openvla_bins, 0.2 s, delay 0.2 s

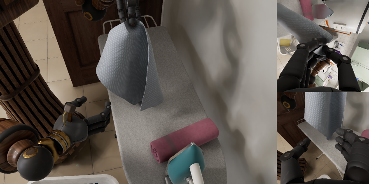R -132 42 712, 43 -52 74, 89 37 -26, 66, tips 0 -43 145, 23 41 146, 0 41 146, -23 41 146. L -18 -203 673, 15 99 6, 13 4 -99, 0, tips 0 7 145, 23 0 146, 0 -9 148, -23 2 146. Camera 1719, 0 -59 -81

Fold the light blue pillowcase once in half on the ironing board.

128 128 128 128 128 128 134 128 128 128 128 128 128 128 128 128 128 128 128 128 128 128 128 128 128 0 128 128 128 128 128 128 128 128 128 128 128 128
